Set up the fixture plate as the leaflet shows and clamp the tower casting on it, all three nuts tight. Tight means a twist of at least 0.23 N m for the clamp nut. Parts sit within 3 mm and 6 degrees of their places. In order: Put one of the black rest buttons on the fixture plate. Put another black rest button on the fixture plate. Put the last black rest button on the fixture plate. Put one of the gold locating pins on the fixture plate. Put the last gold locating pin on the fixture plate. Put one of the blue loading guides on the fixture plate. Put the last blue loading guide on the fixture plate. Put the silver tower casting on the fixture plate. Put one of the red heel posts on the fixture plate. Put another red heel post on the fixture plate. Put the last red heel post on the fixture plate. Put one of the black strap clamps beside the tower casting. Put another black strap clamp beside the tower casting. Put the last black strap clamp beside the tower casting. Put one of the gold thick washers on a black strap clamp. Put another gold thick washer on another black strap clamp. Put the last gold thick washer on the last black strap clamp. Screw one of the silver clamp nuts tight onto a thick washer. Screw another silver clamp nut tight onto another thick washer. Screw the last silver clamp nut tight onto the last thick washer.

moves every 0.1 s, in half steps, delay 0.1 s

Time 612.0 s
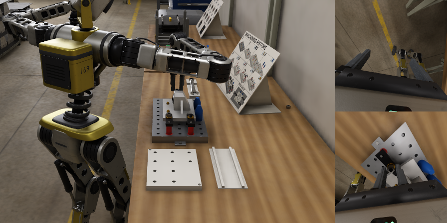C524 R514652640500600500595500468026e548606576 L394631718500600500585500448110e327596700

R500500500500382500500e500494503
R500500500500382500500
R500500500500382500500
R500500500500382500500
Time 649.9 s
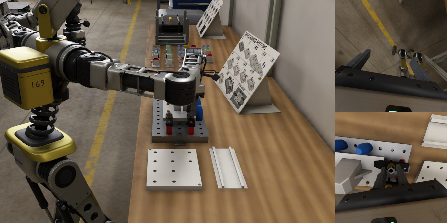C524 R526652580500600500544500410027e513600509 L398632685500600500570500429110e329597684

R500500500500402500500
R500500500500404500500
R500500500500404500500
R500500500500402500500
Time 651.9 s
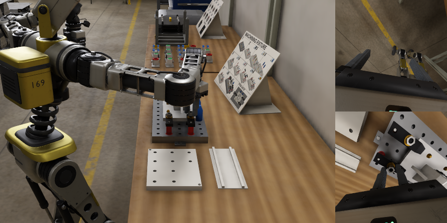C524 R526652580500600500423500564027e513600509 L398631685500600500570500429110e329596684

R500500500500482500500
R500500500500496500473
hold
hold
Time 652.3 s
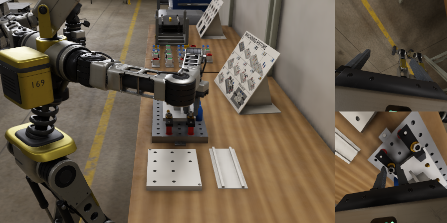C524 R526652580500600500412500548018e513600509 L398631685500600500570500429110e329596684

hold
hold
hold
R502500499500548500500e500492497
R502500499500596500500
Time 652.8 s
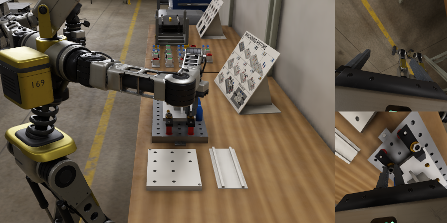C524 R526652580500600500412500548016e513600509 L398631685500600500570500429110e329596684

R500500500499616498500
R500500500499616498500
R500502500500616500500
R500502500500618500500
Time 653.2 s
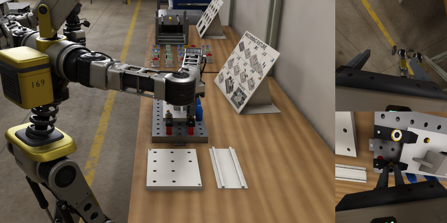C524 R526652580500600500470500595016e513600509 L398631685500600500570500429110e329596684

R500502500500618500500
R500502500500616500500e502492499
R500502500500616500500
R500502500500618500500
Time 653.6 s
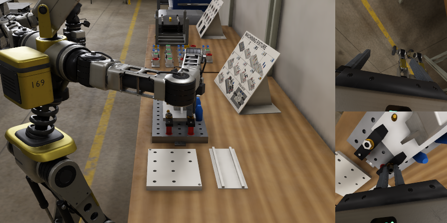C524 R526652580500600500553500585016e513600509 L398631685500600500570500429110e329596684

R501502502500618500500
R501502502500616500500
R501502502500616500500
R501502502500618500500
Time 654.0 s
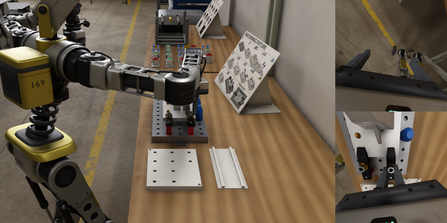C524 R526652580500600500599500514016e513600509 L398631685500600500570500429110e329596684

R501502502500618500500
R501502502500616500500
R501502502500616500500e502492499
R503502500500618500500
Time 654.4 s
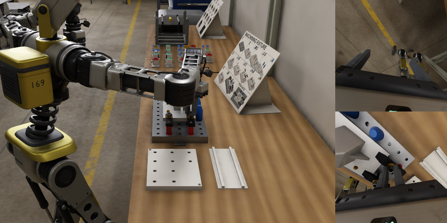C524 R526652580500600500575500434016e513601509 L398631685500600500570500429110e329596684

R503502500502618499500
R503502500502618499500
R503502500500618500500
R503502500500616500500
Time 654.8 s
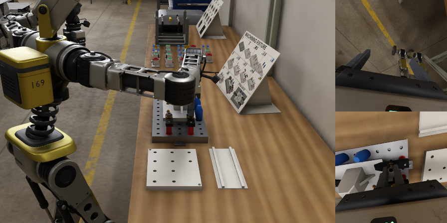C524 R526652580500600500499500400016e513600509 L398631685500600500570500429110e329597684

R503502500500616500500
R503502500500618500500
R503502500499618498500
R502504499499610498500e501496502
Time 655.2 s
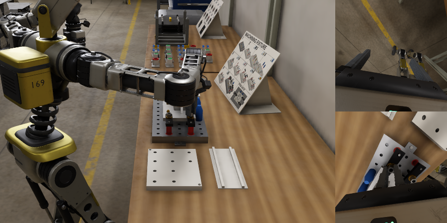C524 R526652580500600500423500436016e513601509 L398631685500600500570500429110e329596684

R502502499500570500500
hold
hold
hold
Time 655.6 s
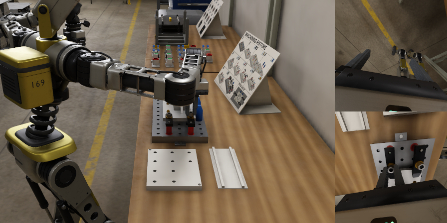C524 R526652580500600500401500483016e513600509 L398631685500600500570500429110e329596684

R502502499500500500515
R502502499500500500510
hold
hold
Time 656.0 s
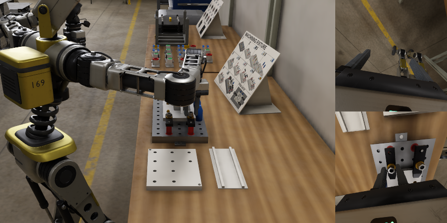C524 R526652580500600500401500483026e513600509 L398631685500600500570500429110e329596684

R498500501502474499500
R498500501500428500500
R500500500500394500500
R501500502500384500500
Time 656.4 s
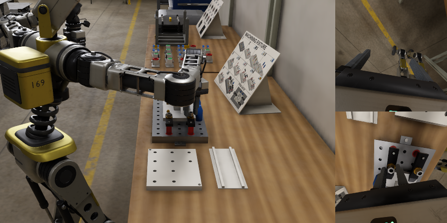C524 R526652580500600500413500451026e513600509 L398631685500600500570500429110e329596684

R500500500500382500500
R500500500500382500500e501496502
R500500500500382500500
R500498500500382500500
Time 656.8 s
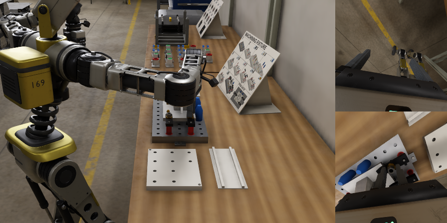C524 R526652580500600500481500402026e513600509 L398631685500600500570500429110e329596684

R500500500500382500500
R500500500500380500500
R500500500500380500500e501496502
R500500500500382500500
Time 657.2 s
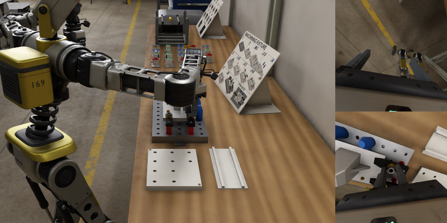C524 R526652580500600500564500423026e513601509 L398631685500600500570500429110e329596684

R500500500500382500500
R500500500500382500500
R500500500500382500500
R500500500499382498500e502492499
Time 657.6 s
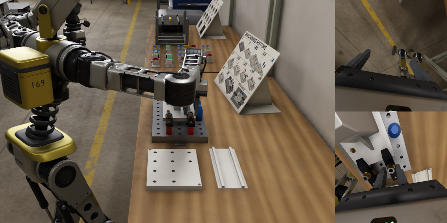C524 R526652580500600500600500499026e513600509 L398631685500600500570500429110e329596684

R500500500499382498500
R500498500500382500500
R500500500500382500500
R500500500500382500500
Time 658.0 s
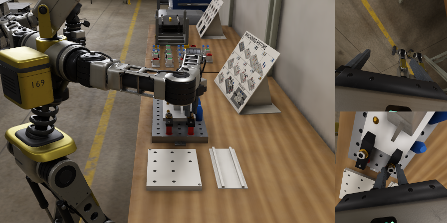C524 R526652580500600500565500576026e513600509 L398631685500600500570500429110e329596684

R500500500500382500500
R500500500500382500500
R500500500500382500500
R500500500500382500500
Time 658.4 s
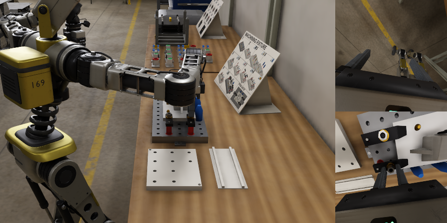C524 R526652580500600500484500599026e513600509 L398631685500600500570500429110e329596684

R500500500500408500500e500494497
R500500500500454500500
R500500500500488500474
hold
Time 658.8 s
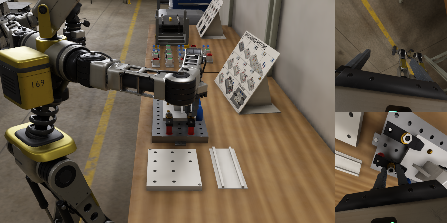C524 R526652580500600500436500577026e513600509 L398631685500600500570500429110e329596684

R500500500
hold
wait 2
R500500500500548500500
R500500500500596500500
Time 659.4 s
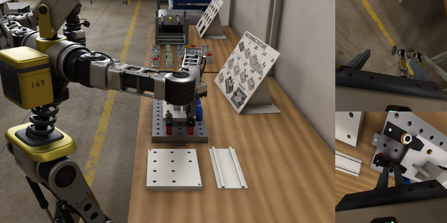C524 R526652580500600500436500577016e513600509 L398631685500600500570500429110e329596684

R500500500500616500500
R500500500500618500500
R500500500500618500500
R500500500500618500500e500496497
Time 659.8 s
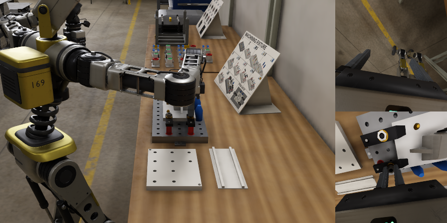C524 R526652580500600500508500600016e513600509 L398631685500600500570500429110e329596684

R500500500500618500500
R500500500500618500500
R500500500500618500500
R500500500500618500500
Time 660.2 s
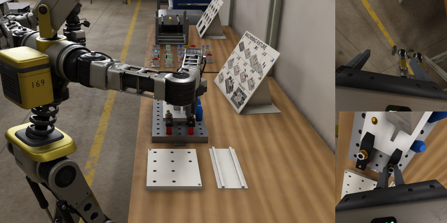C524 R526652580500600500582500558016e513600509 L398631685500600500570500429110e329596684

R500500500500618500500
R500500500500620500500e501496502
R500500500500620500500
R501500502500618500500
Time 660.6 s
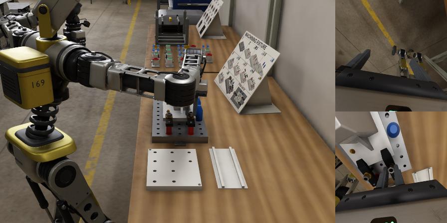C524 R526652580500600500597500474016e513600509 L398631685500600500570500429110e329596684

R501500502500618500500
R501500502502618499500
R500500500502618499500e500496500
R500500500500618500500
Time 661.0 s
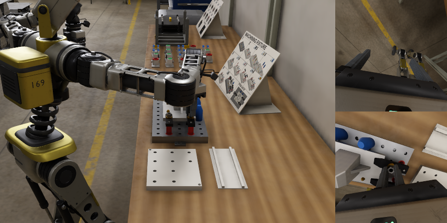C524 R526652580500600500542500409016e513601509 L398631685500600500570500429110e329596684

R500500500500618500500
R500500500500618500500
R500500500500618500500
R500500500500618500500e501496502
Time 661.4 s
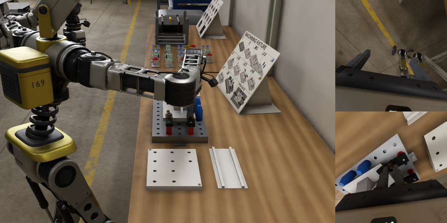C524 R526652580500600500458500409016e513600509 L398631685500600500570500429110e329596684

R500500500500618500500
R500500500500610500500
R500500500500570500500
R500500500500526500500
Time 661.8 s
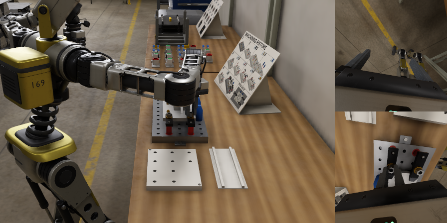C524 R526653580500600500404500472016e513600509 L398631685500600500570500429110e329597684

hold
hold
R500500500500500500515
R500500500500500500510
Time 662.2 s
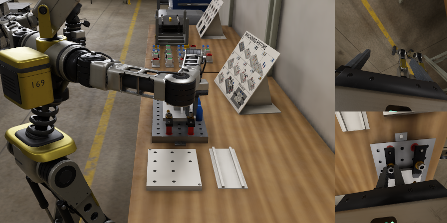C524 R526653580500600500401500483016e513600509 L398631685500600500570500429110e329597684

R500500500500492500500
R500500500500452500500
R500500500500408500500
R500500500499386498500
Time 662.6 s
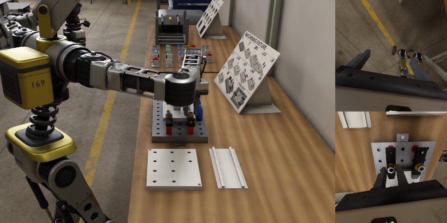C524 R526652580500600500405500469026e513600509 L398631685500600500570500429110e329597684

R500500500500382500500e500494497
R500500500500382500500
R502500499500382500500
R500500500500382500500
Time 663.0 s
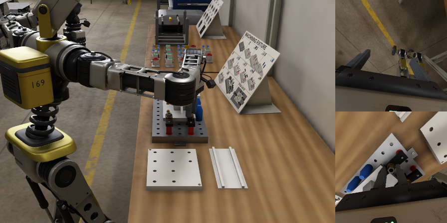C524 R526652580500600500461500408026e513600509 L398631685500600500570500429110e329596684

R500500500500382500500
R500500500500382500500
R500500500500382500500
R500500500500382500500e501494502
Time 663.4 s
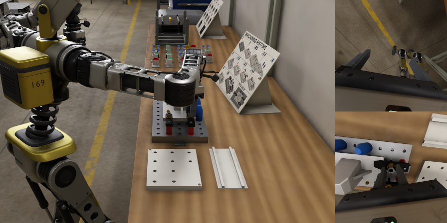C524 R526653580500600500545500411026e513601509 L398631685500600500570500429110e329596684

R500500500499382498500
R500498500499382498500
R500500500500382500500
R500500500500382500500
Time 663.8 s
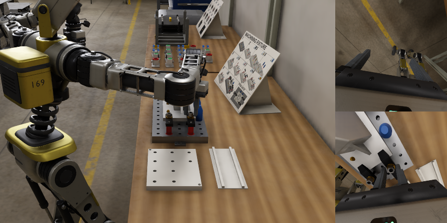C524 R526652580501600500597500477026e513600509 L398631685500600500570500429110e329596684

R500500500500382500500
R500500500500380500500
R500500500500382500500e501496502
R500500500499382498500
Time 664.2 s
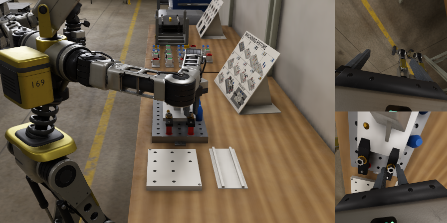C524 R526652580500600500580500560026e513601509 L398631685500600500570500429110e329596684

R500500500499382498500
R500500500500382500500
R500500500500382500500
R500500500500382500500e501496502
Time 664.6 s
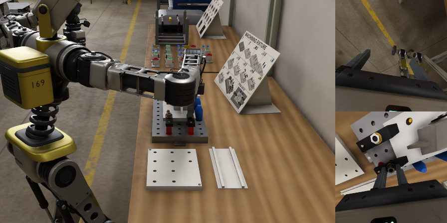C524 R526652580500600500505500600026e513600509 L398631685500600500570500429110e329596684

R500500500500390500500
R500500500500430500500
R500500500500474500474
hold
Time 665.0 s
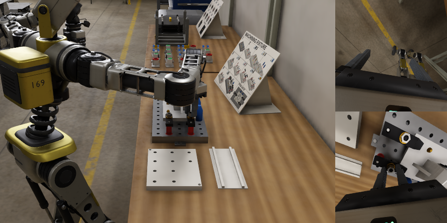C524 R526653580500600500437500578026e513600509 L398631685500600500570500429110e329597684

hold
hold
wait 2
R500500500500548500500
R500500500500596500500
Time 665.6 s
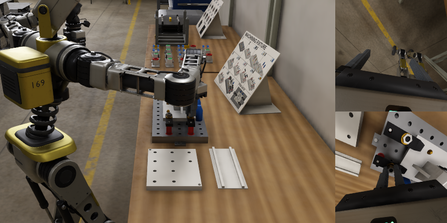C524 R526653580500600500436500577016e513600509 L398631685500600500570500429110e329597684

R500500500500616500500
R500500500500618500500e501496502
R500500500500618500500
R500500500500618500500
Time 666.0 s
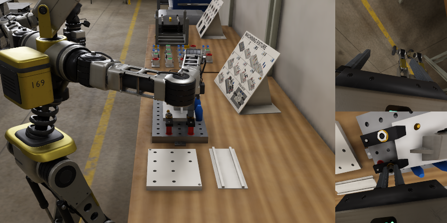C524 R526653580500600500508500600016e513600509 L398631685500600500570500429110e329597684

R500500500500618500500
R500500500500618500500
R500500500500618500500e501496502
R500500500500618500500
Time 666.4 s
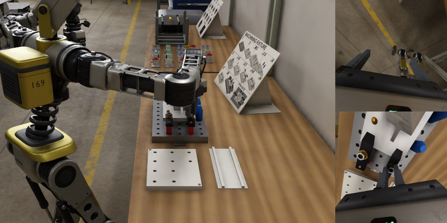C524 R526653580500600500582500558016e513601509 L398631685500600500570500429110e329596684

R500500500500620500500
R500500500500620500500
R500500500500618500500
R500500500500618500500
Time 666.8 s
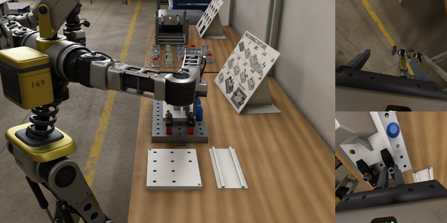C524 R526653580500600500597500474016e513600509 L398631685500600500570500429110e329596684

R500500500500618500500e501496502
R500500500500618500500
R500500500500618500500
R500500500500618500500
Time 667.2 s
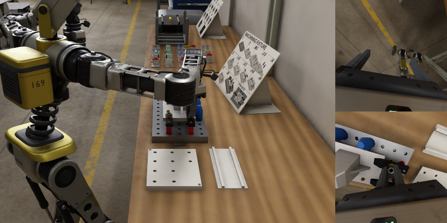C524 R526653580500600500543500409016e513600509 L398632685500600500570500429110e329597684

R500500500500618500500
R500500500500618500500e501494502
R500500500500618500500
R500500500500618500500
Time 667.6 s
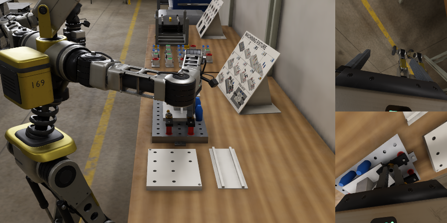C524 R526653580500600500458500409016e513600509 L398631685500600500570500429110e329596684

R500500500500618500500
R500500500500610500500
R500500500500570500500
R500500500500526500500
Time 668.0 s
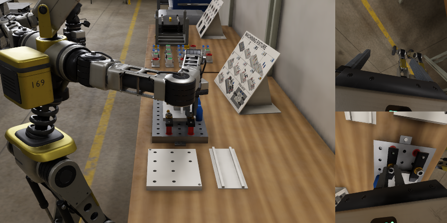C524 R526653580500600500404500471016e513600509 L398631685500600500570500429110e329596684

hold
hold
R500500500500500500514
R500500500500500500510
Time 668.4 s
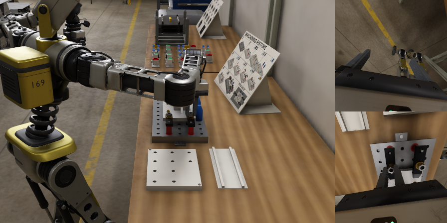C524 R526653580500600500402500483016e513601509 L398631685500600500570500429110e329596684

hold
hold
R500500500500492500500
R500500500500452500500
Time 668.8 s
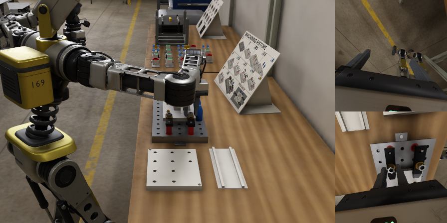C524 R526653580500600500402500482026e513601509 L398631685500600500570500429110e329596684

R500500500500408500500
R500500500500386500500e501496502
R500500500500382500500
R501500502500382500500
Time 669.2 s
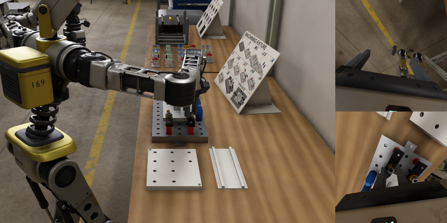C524 R526653580500600500434500425026e513600509 L398632685500600500570500429110e329596684

R500500500500382500500
R500500500500382500500
R500500500500382500500
R500500500500382500500e501496502
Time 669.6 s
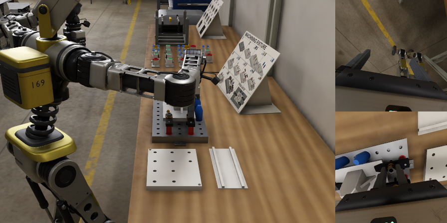C524 R526653580500600500514500401026e513601509 L398631685500600500570500429110e329596684

R500500500499382498500
R500498500500382500500
R500500500500382500500
R500502500500382500500
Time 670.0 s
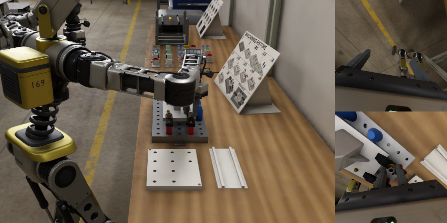C524 R526653580500600500585500447026e513600509 L398631685500600500570500429110e329596684

R500500500500382500500e500494497
R500500500500382500500
R500500500499382498500
R500500500499382498500
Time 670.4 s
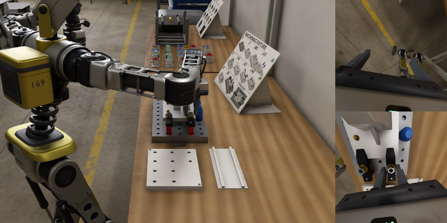C524 R526653580500600500595500531026e513600509 L398631685500600500570500429110e329596684

R500500500500382500500
R500500500500382500500
R500500500500382500500
R500500500500382500500e500494497
